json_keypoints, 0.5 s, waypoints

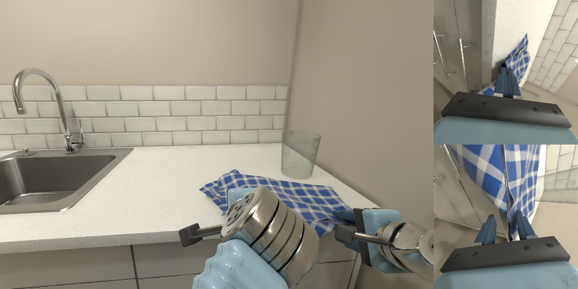R 297 418 900, 6 87 -49, 3 49 87, 44. L 50 433 942, 3 85 -53, 2 53 85, 3. Camera -21 94 1201, 9 95 -29, 100 -9 0
{"right": {"points": [289.7, 313.9, 959.3, 295.8, 402.3, 872.3, 297.9, 433.8, 927.9]}, "left": {"points": [46.5, 330.7, 1005.8, 50.4, 438.6, 952.1, 50.0, 426.6, 932.8]}}

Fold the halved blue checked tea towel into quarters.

{"right": {"points": [294.5, 313.1, 958.2, 300.8, 401.3, 871.0, 302.8, 432.8, 926.2]}, "left": {"points": [46.5, 330.9, 1005.9, 50.3, 438.0, 950.9, 49.9, 427.4, 933.9]}}
